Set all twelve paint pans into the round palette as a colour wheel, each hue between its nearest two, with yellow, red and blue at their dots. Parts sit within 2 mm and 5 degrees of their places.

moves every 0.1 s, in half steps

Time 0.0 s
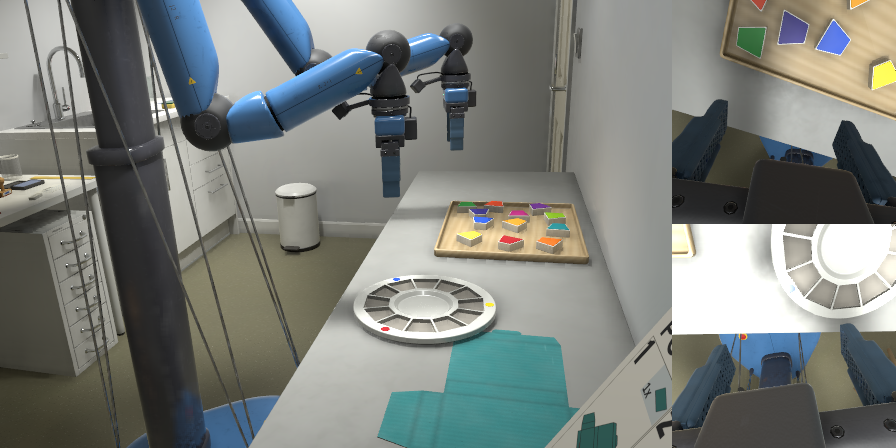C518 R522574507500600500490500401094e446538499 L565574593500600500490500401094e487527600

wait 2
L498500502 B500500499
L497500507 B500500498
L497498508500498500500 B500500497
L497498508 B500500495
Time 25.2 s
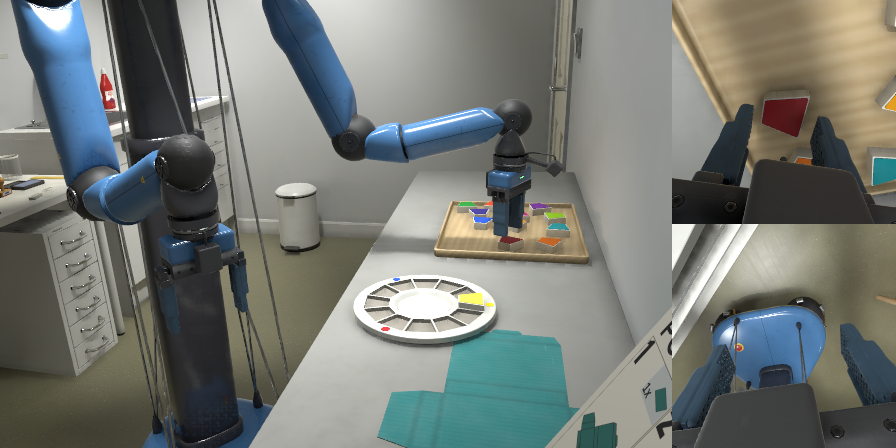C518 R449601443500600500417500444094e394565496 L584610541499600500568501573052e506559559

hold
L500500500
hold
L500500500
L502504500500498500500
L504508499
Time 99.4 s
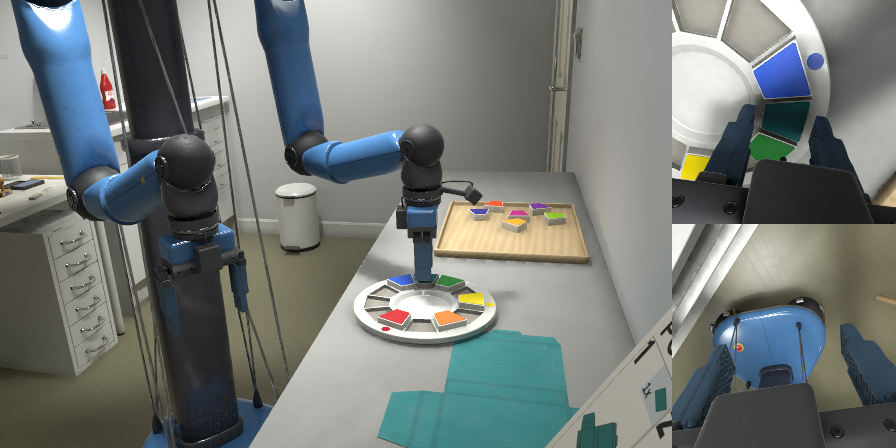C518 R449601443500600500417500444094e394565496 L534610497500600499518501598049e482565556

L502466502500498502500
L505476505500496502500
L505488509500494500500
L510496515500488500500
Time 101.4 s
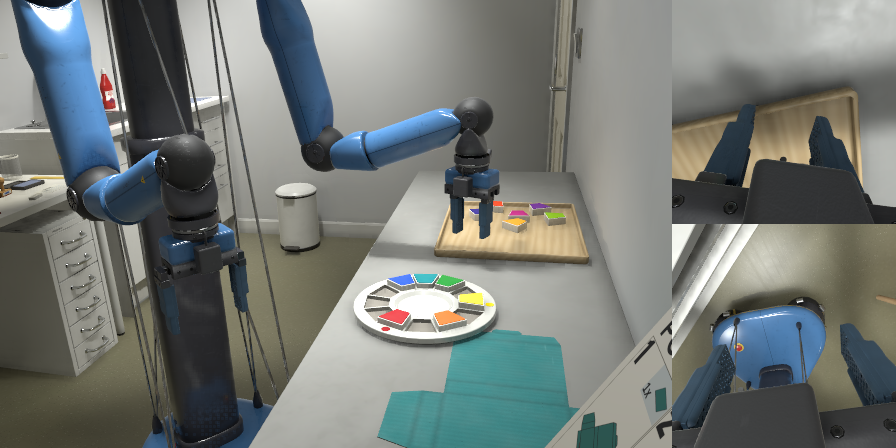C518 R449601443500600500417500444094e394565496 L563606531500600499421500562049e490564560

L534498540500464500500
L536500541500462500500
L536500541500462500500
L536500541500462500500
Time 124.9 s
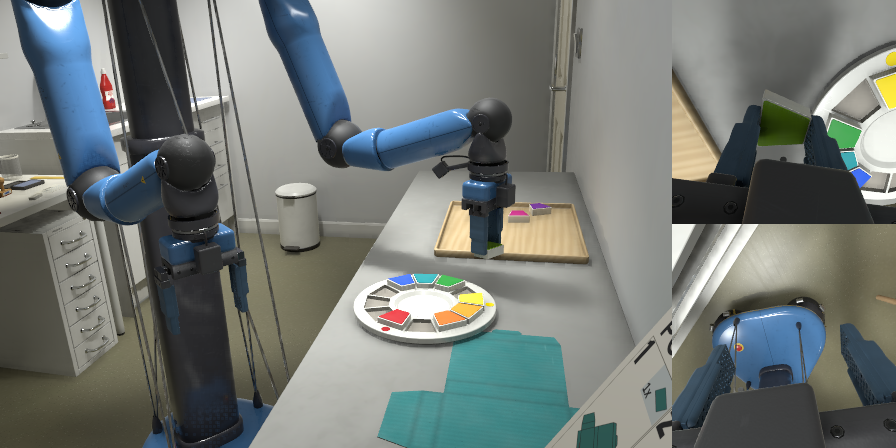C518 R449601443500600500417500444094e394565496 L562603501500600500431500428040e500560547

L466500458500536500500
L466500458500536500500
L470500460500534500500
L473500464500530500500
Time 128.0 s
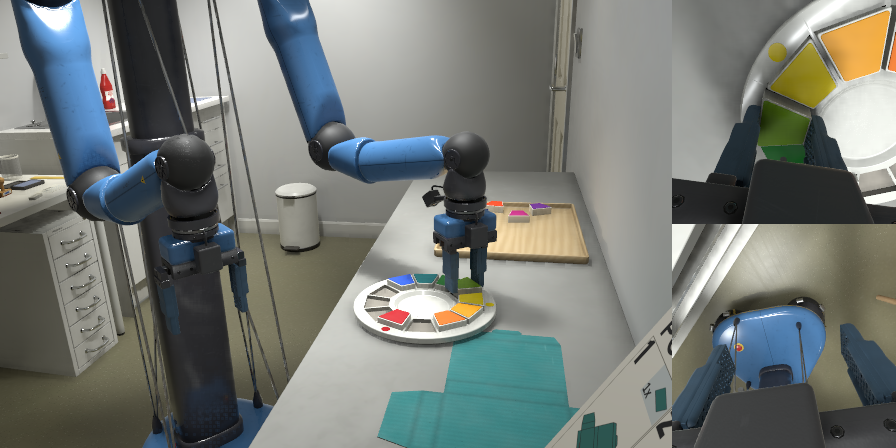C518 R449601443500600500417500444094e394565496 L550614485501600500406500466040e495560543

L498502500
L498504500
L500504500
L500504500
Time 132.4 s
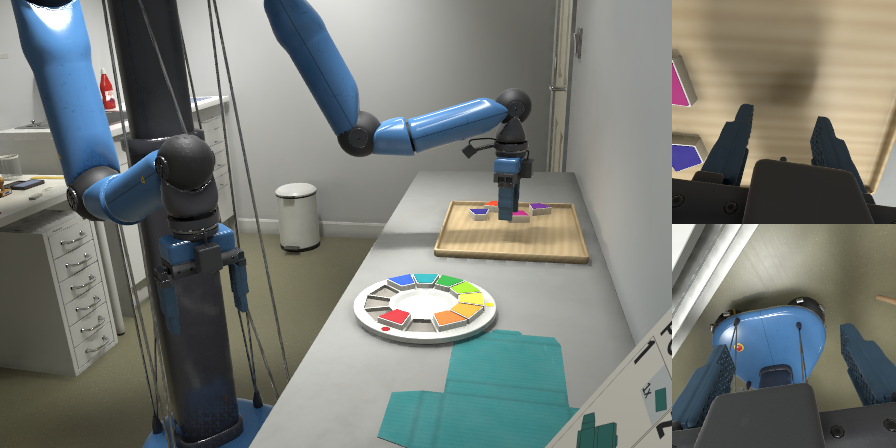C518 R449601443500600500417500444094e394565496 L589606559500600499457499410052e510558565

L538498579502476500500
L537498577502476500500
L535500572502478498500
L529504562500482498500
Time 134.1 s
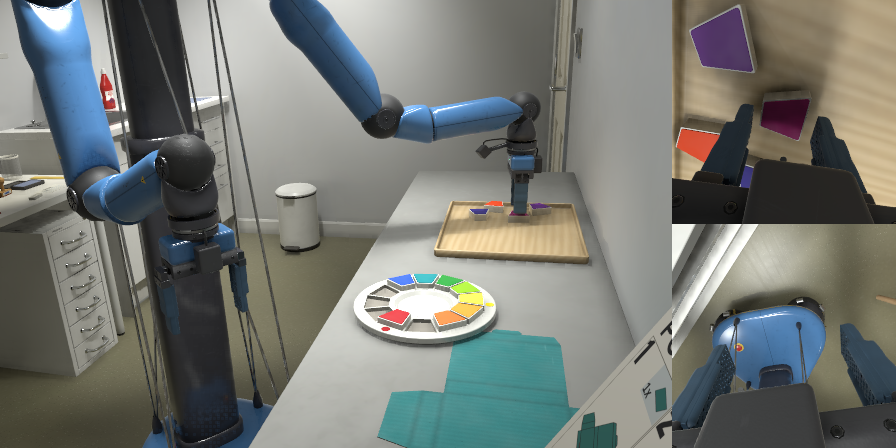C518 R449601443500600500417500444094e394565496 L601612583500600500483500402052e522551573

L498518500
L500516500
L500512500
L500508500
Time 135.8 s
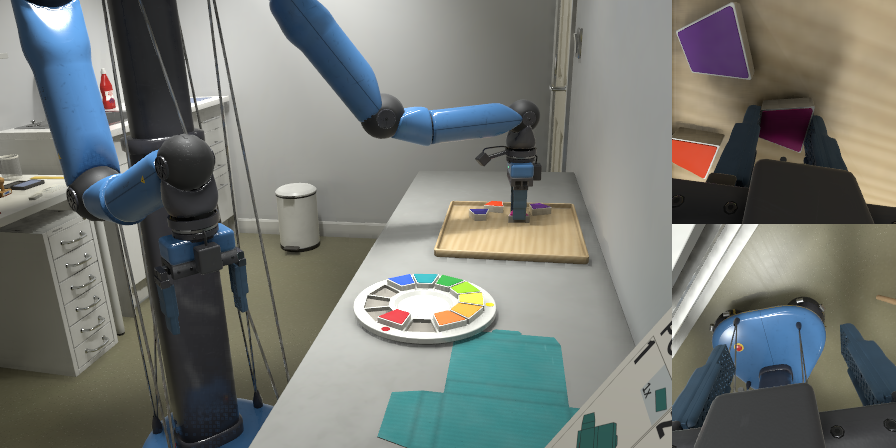C518 R449601443500600500417500444094e394565496 L601616583500600500483500401040e522551573

L500494500
L500482500
L498472500
L498464498
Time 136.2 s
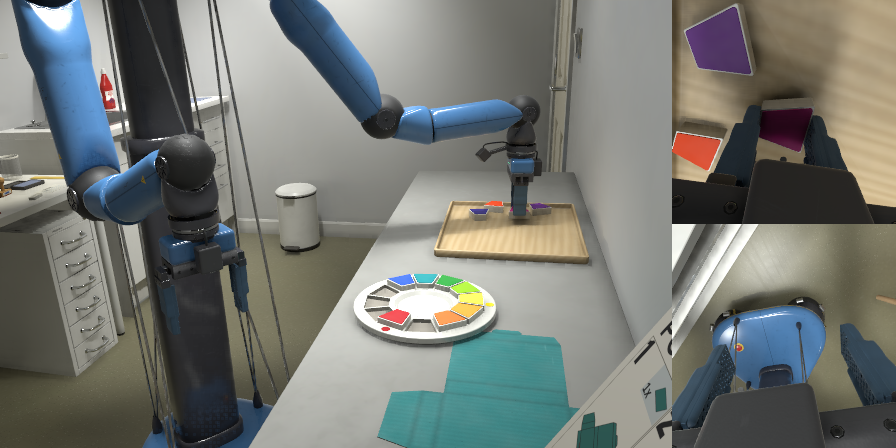C518 R449601443500600500417500444094e394565496 L601613583500600500483500401040e522551573

L495460497
L495464493500502500500
L492472487500504500500
L483482478500506500500
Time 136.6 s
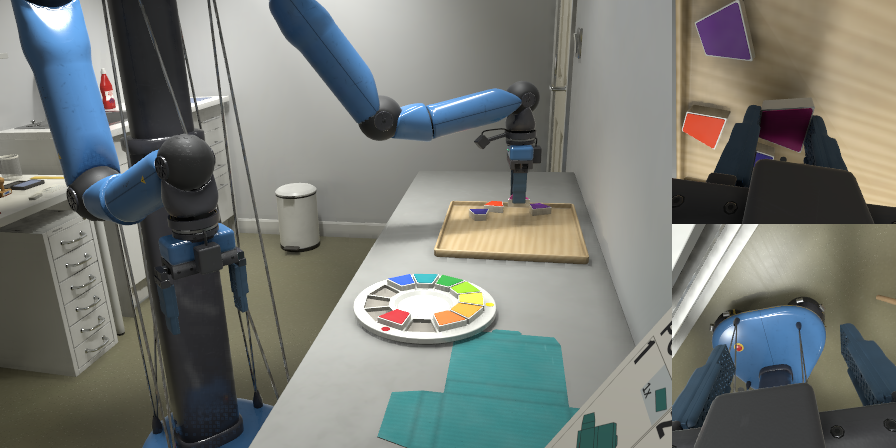C518 R449601443500600500417500444094e394565496 L600605582501600500481500402040e521552573

L473490468500510500500
L467496456500512500500
L462498449500514500500
L455500442500516500500
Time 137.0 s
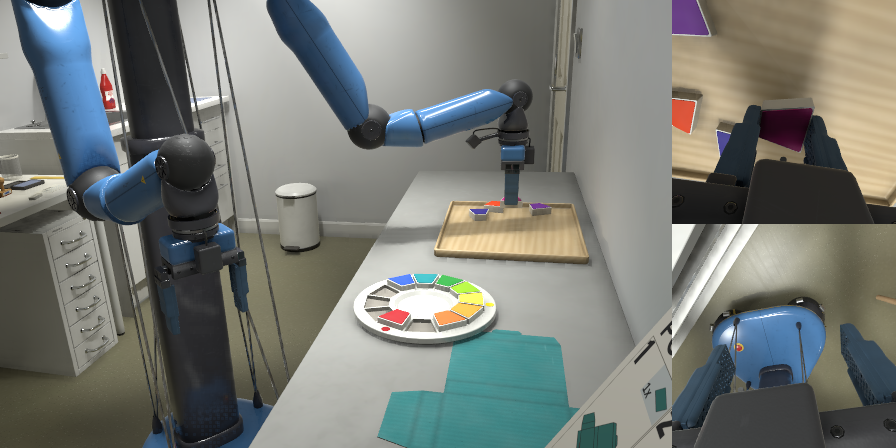C518 R449601443500600500417500444094e394565496 L593604573501600500473501404040e514556569

L450500436500516500500
L448500433498518502500
L446500433498518502500
L446500431500518500500
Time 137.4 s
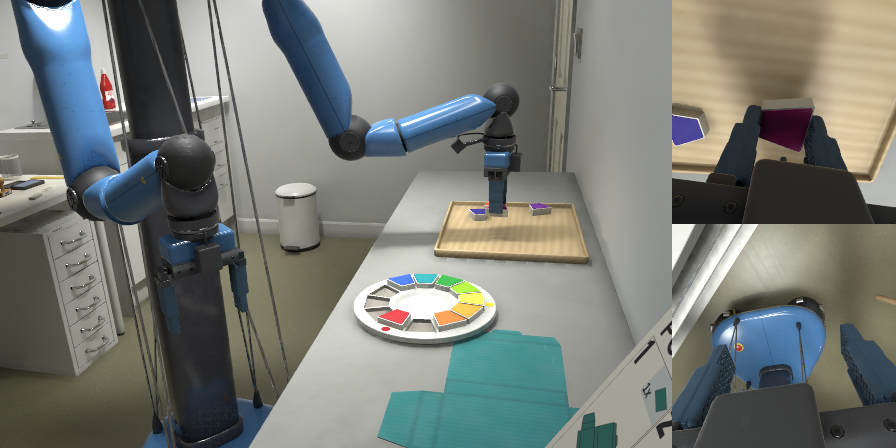C518 R449601443500600500417500444094e394565496 L581604559500600500460500408040e503561565

L448500431500518500500
L450498432498518500500
L450496432498518500500
L450500430500518502500
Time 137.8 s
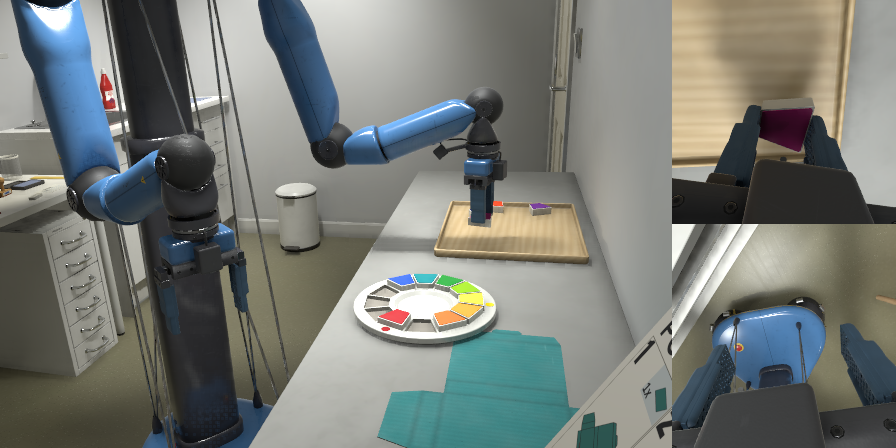C518 R449601443500600500417500444094e394565496 L570603544501600500448501415040e494563562

L450504432500518502500
L450504430498518500500
L449502428498518500500
L448500431500518500500
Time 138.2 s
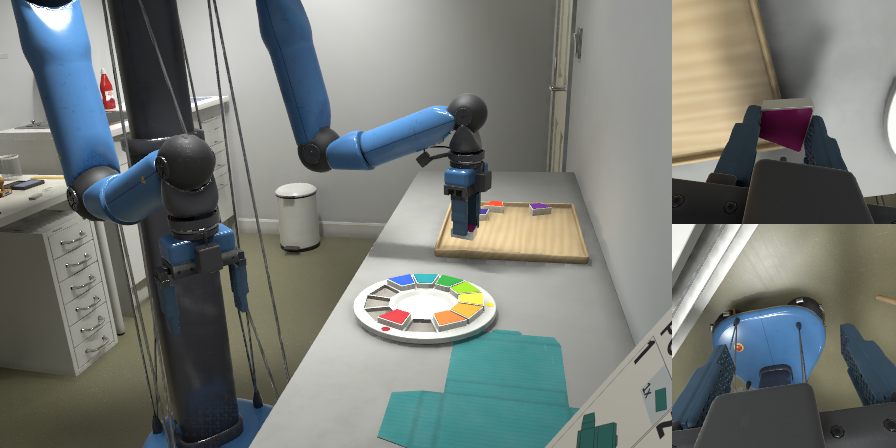C518 R449601443500600500417500444094e394565496 L558604528501600500436501423040e488565560

L446498433500518500500
L444496431498520500500
L443496429498520502500
L446498431498518502500
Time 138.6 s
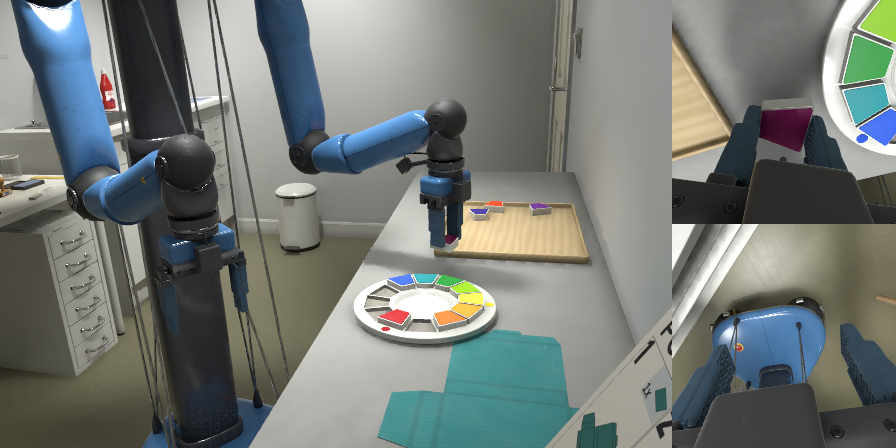C518 R449601443500600500417500444094e394565496 L546604513501600500426501433040e483565559

L446498433498518500500
L446498433500518500500
L448496433500518500500
L450496432498518500500
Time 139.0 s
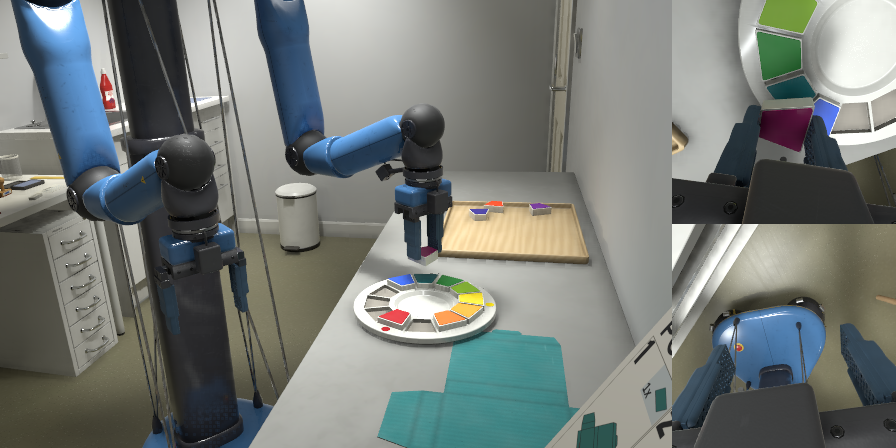C518 R449601443500600500417500444094e394565496 L533603499501600500417501444040e482565556

L450500432498518502500
L450502434500518502500
L450500434500518500500
L453498438498516500500
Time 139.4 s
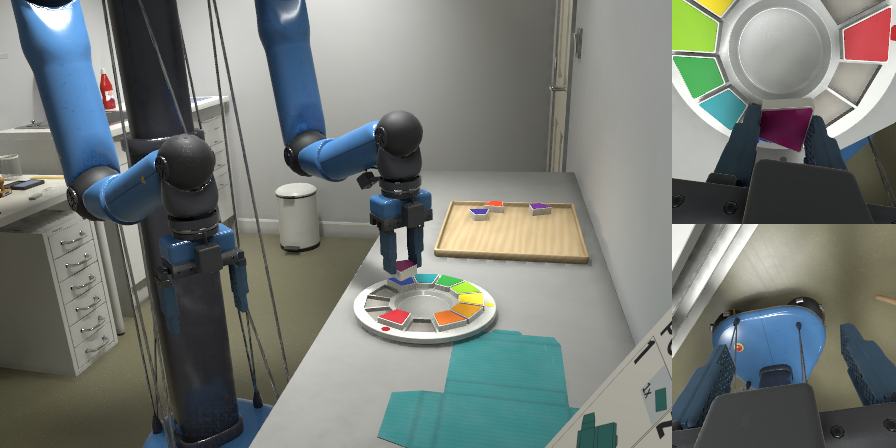C518 R449601443500600500417500444094e394565496 L522604484501600500410501456040e482564550

L459498443498514500500
L465500456498512502500
L473502466500510502500
L480508477500508500500
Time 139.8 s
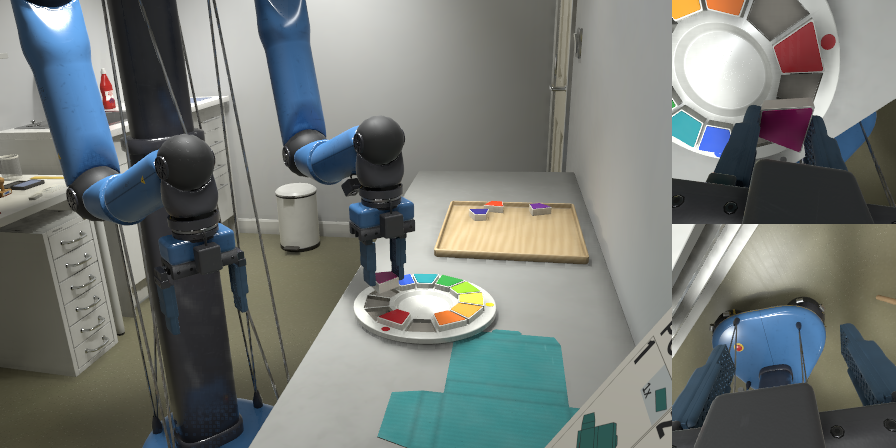C518 R449601443500600500417500444094e394565496 L514604474500600500407500464040e482563545

L486516484
L491524491498502500500
L495528497
L498526498
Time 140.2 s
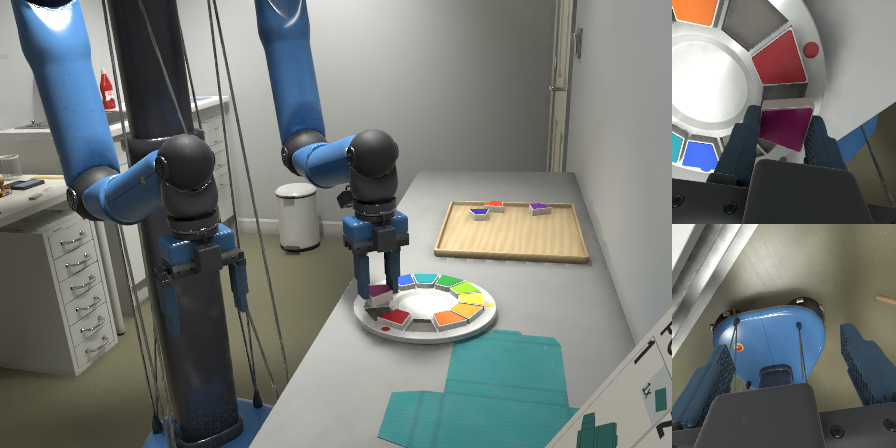C518 R449601443500600500417500444094e394565496 L512609472500600500406500466040e482563545

L500520500
L502512500
L502506500
L500502500
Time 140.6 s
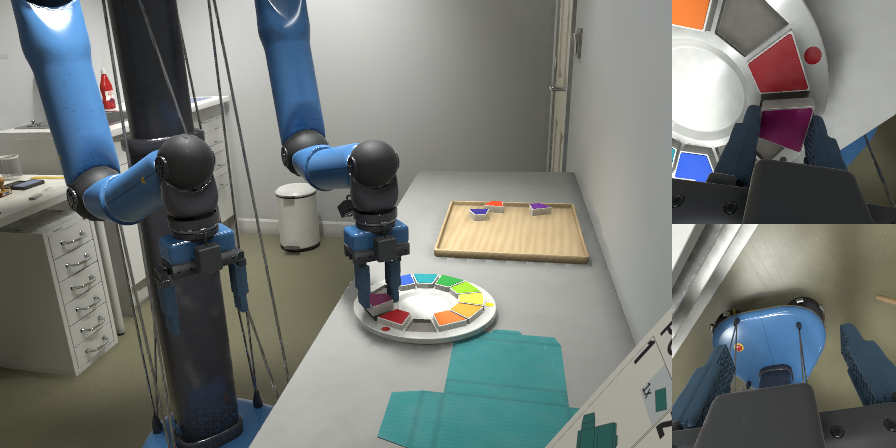C518 R449601443500600500417500444094e394565496 L512612472500600499406500466040e481563545

hold
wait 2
L502500500
L504502499
L506504499
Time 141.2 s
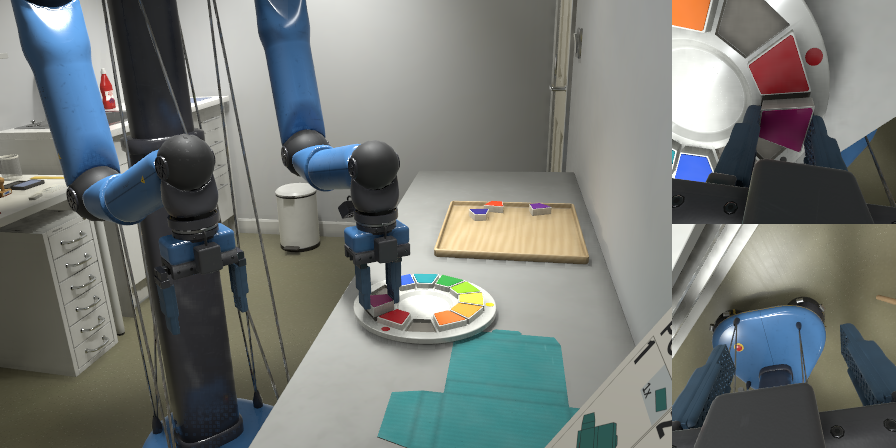C518 R449601443500600500417500444094e394565496 L512612471500600499406500466040e482563545

L504504499
L502504500
hold
hold
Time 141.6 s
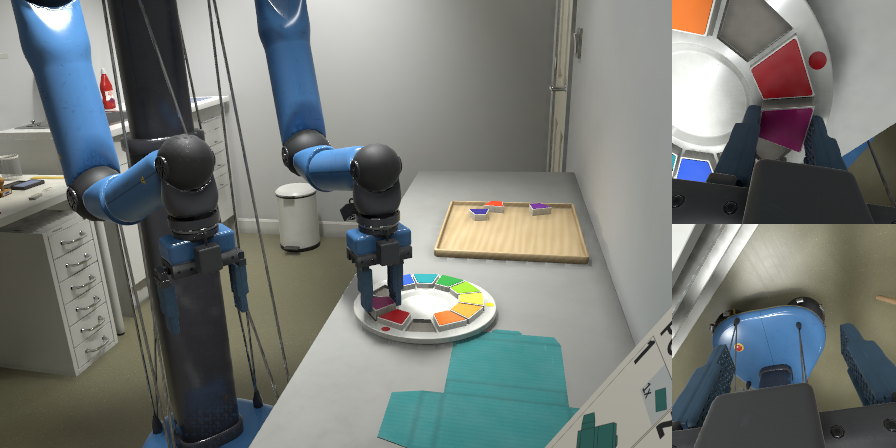C518 R449601443500600500417500444094e394565496 L513614471500600499406500466040e482563545

L500500500
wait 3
L498500500500498500500
hold
L498502500
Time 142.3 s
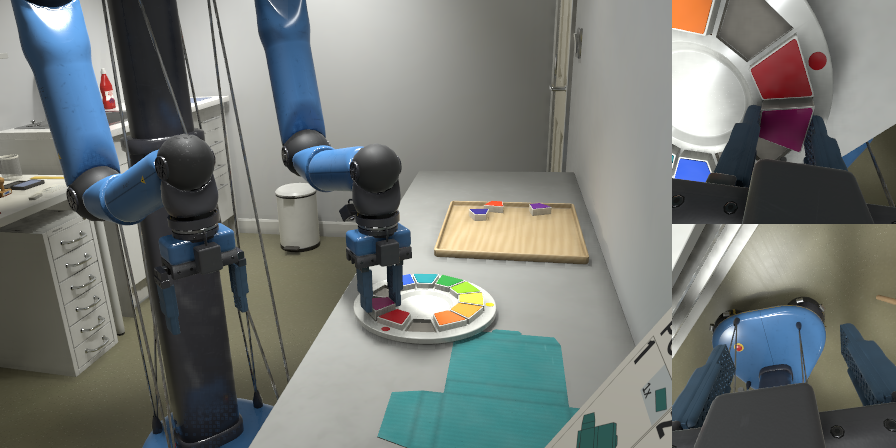C518 R449601443500600500417500444094e394565496 L513614471500600499406500466040e482563545

hold
L500504500
L500506498
L498504500
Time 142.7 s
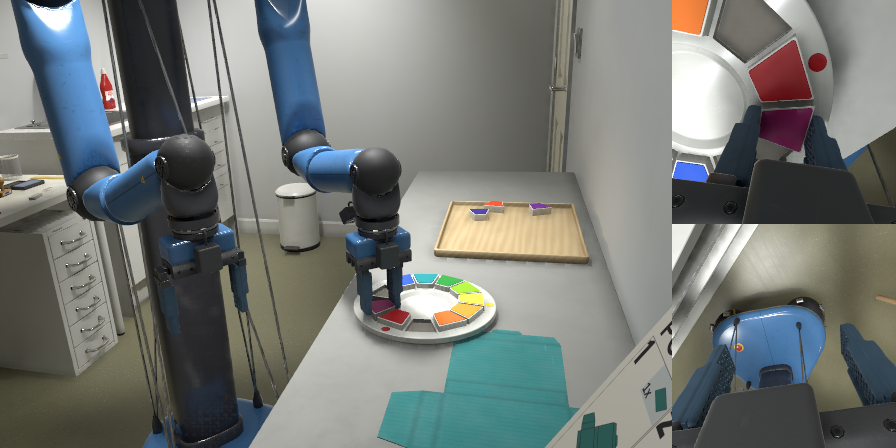C518 R449601443500600500417500444094e394565496 L513615471500600500406500466040e482563545

L498504500
hold
L498504500
hold
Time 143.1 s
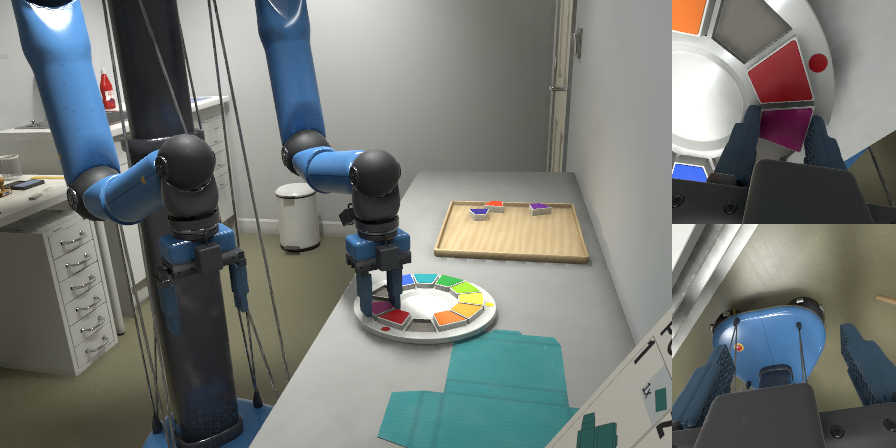C518 R449601443500600500417500444094e394565496 L513616471500600499406500466040e482563545

hold
hold
L498500500500500500514
L498500500500500500509
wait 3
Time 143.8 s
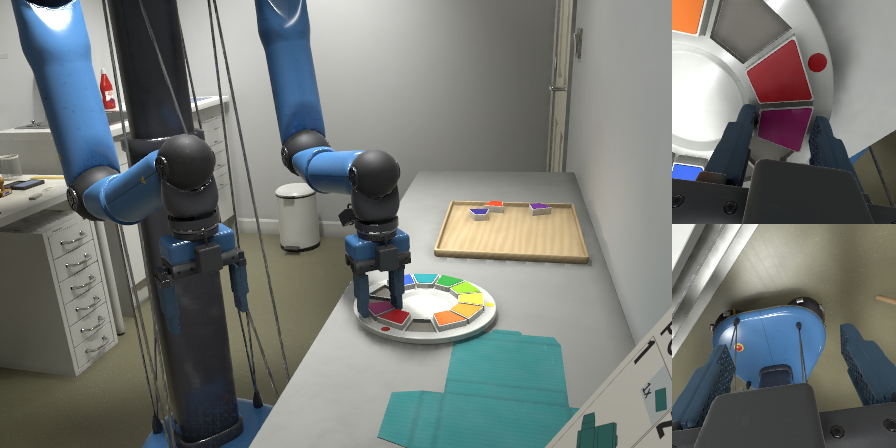C518 R449601443500600500417500444094e394565496 L512616471501600500406500466049e481563545

L500500500
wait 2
L502496500
L502490500
L500480500
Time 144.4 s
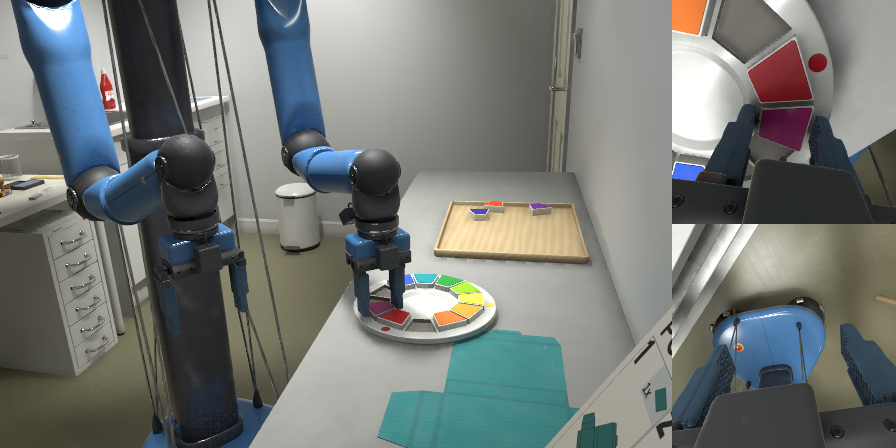C518 R449601443500600500417500444094e394565496 L513615471500600499406500466049e482563545

L498470500
L500464502
L503464504500500500496
L505474505500498500500
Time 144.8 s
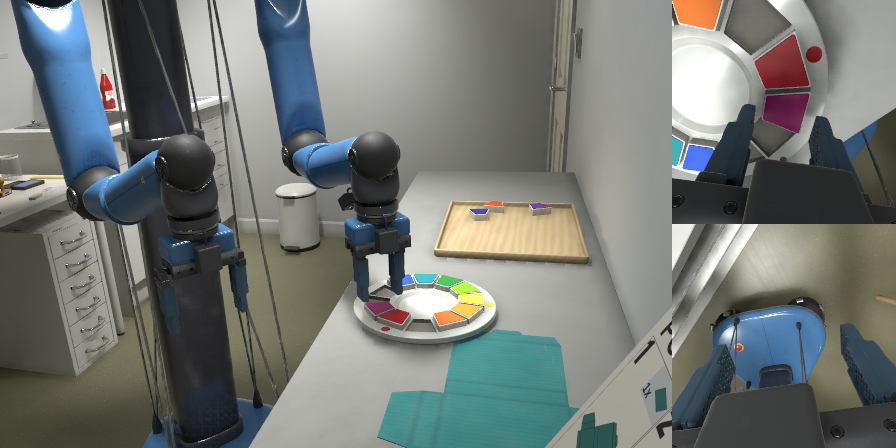C518 R449601443500600500417500444094e394565496 L513608472501600499406500466049e482563544

L510486511500496500500
L515496520502494500506
L522500529500492500500
L530500538500488500500
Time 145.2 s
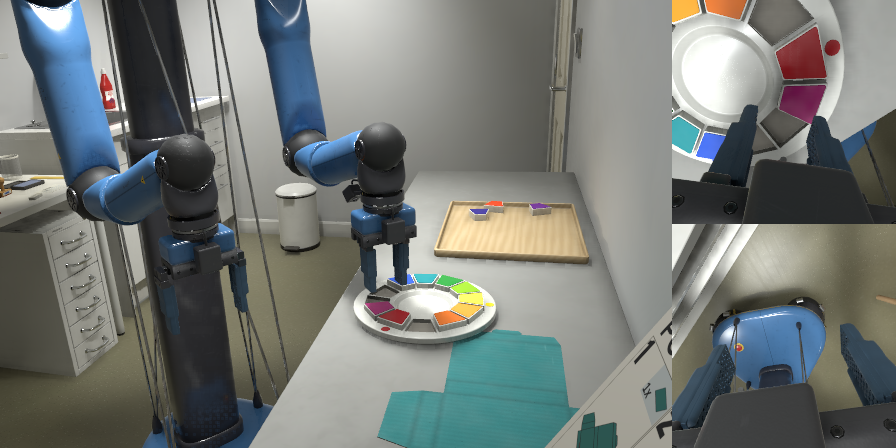C518 R449601443500600500417500444094e394565496 L515606475501600500407500462045e482563546

L537498547500484500500
L544498554500482500500
L549500562500482500500
L554502565502480500500
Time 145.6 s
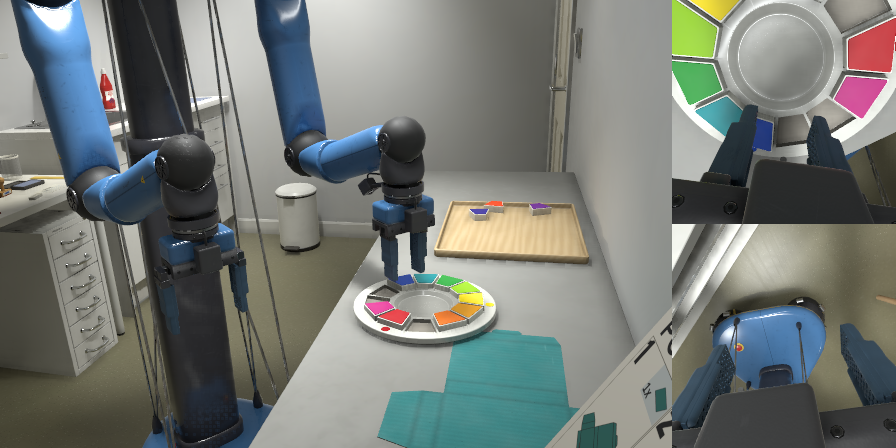C518 R449601443500600500417500444094e394565496 L526606487500600499413500450045e482564552

L556500567502478500500
L556500569500478500500
L556498569500480500500
L558498568502480498500
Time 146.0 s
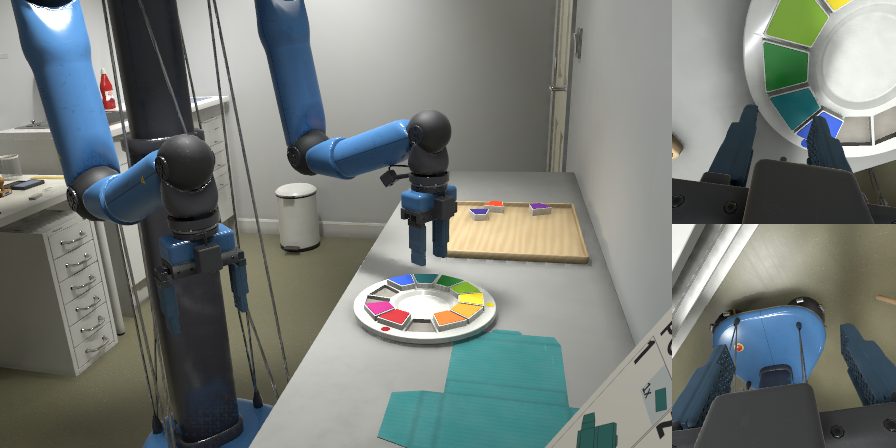C518 R449601443500600500417500444094e394565496 L539606502500600499423499437045e483565556

L558498568502478498500
L556500569502478500500
L554500569502478500500
L554498569500478500500
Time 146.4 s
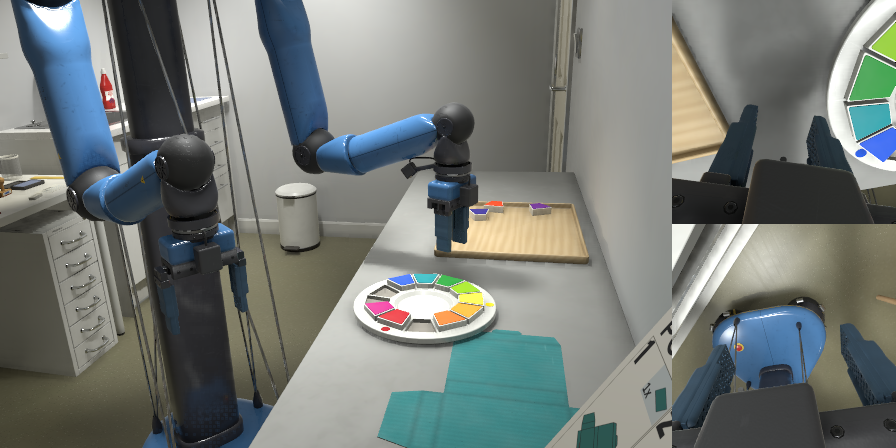C518 R449601443500600500417500444094e394565496 L550606515500600500433500426045e486565558

L554498569500478498500
L555498571502480498500
L555500571502480500500
L556500569500478500500
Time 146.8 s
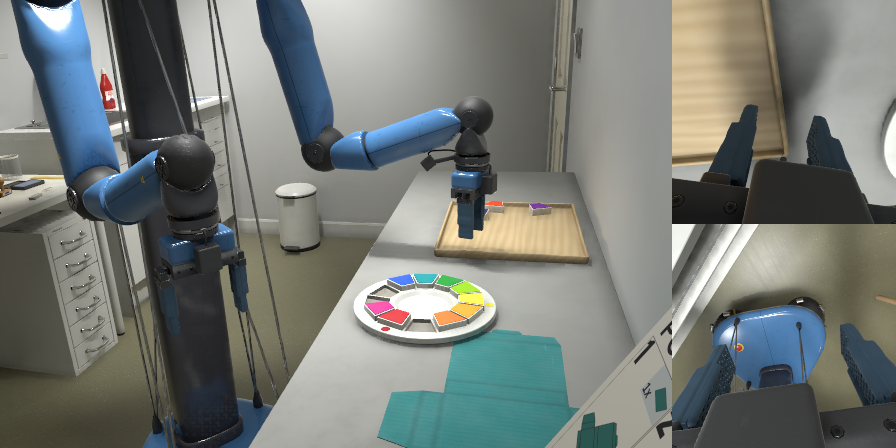C518 R449601443500600500417500444094e394565496 L564606532500600500447500415045e491564560

L556500569500478500500
L558502568502478500500
L558502568502478500500
L560500568502478498500
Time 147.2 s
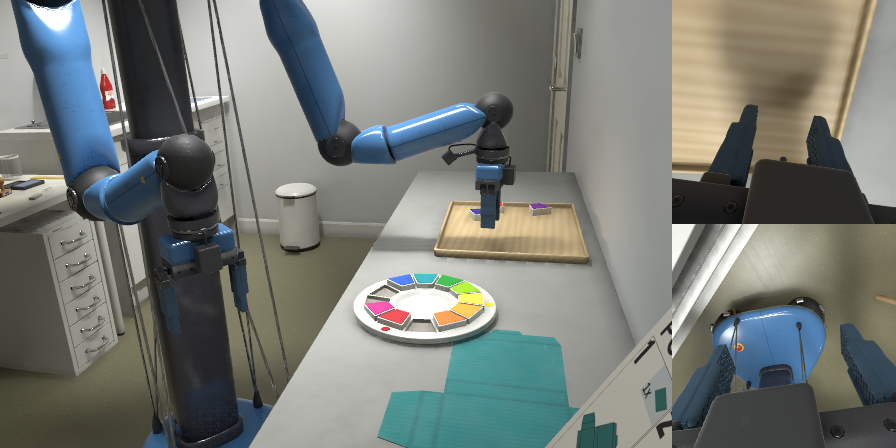C518 R449601443500600500417500444094e394565496 L577606547500600500462500407045e500562562

L559500570502480498500
L556500569500480500500
L556500569500478500500
L556500569502478500500
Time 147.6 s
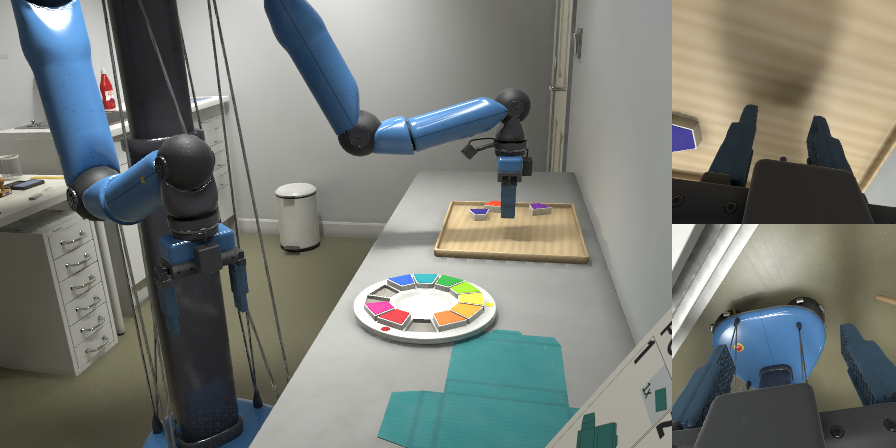C518 R449601443500600500417500444094e394565496 L590607562500600500478500402045e511557565

L556500567502478498500
L556498567500478498500
L554498569500480500500
L552500567500480500500
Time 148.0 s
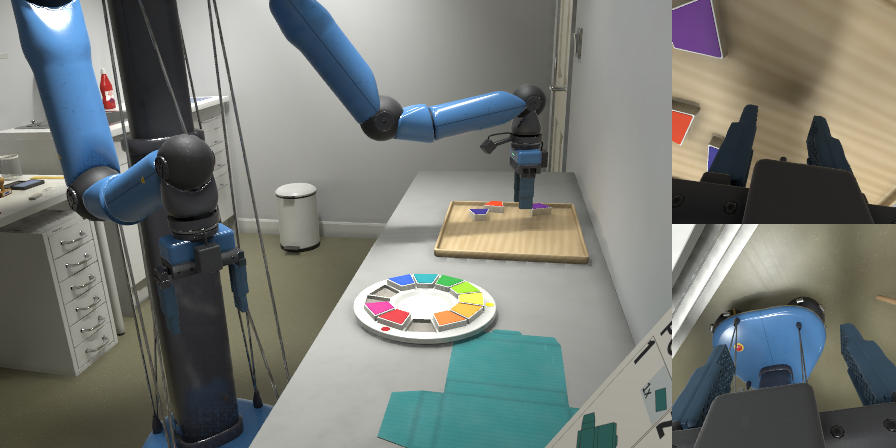C518 R449601443500600500417500444094e394565496 L603607577500600500494500400045e523550571

L552500563502480498500
L547500558502482498500
L540500551500484500500
L532500540500488500500
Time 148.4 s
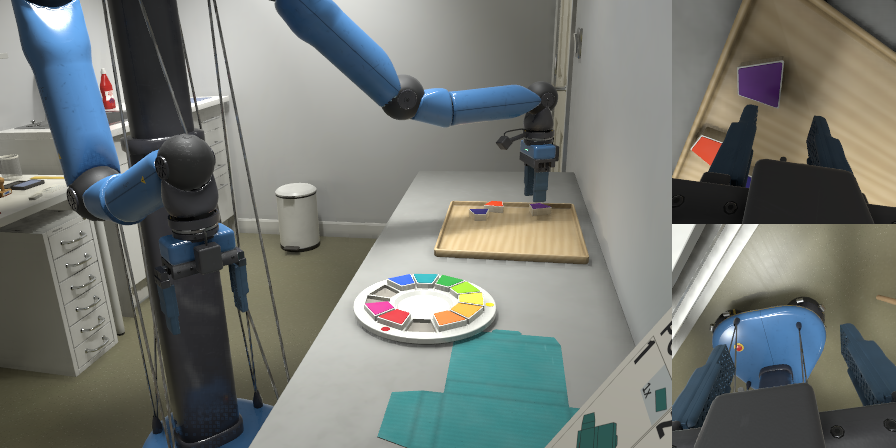C518 R449601443500600500417500444094e394565496 L613607589500600500508500400045e535540577

L525500531502490498500
L517508522502494498500
L512516514500496500500
L507518507
